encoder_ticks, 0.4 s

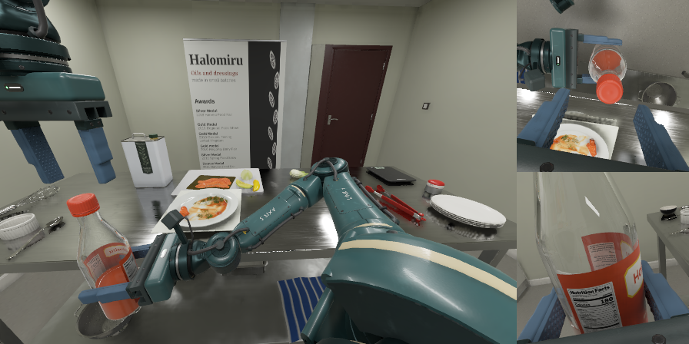R joints 95 60 -115 135 -33 -29 -66, 440 -53 151, 64 76 -9, 77 -64 1, 65. L joints 127 -7 -86 51 -60 111 -164, 429 -71 344, 0 -1 -100, 75 66 0, 65. Torso joints 375. Camera 91 -69 440, 61 -69 -39, -75 -67 0
3131,2725,740,3587,1673,1722,1301,65,3489,1972,1070,2628,1367,3308,185,65,375

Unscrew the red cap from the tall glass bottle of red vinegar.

3132,2726,740,3588,1674,1721,1300,55,3467,2009,1068,2702,1361,3281,202,46,375
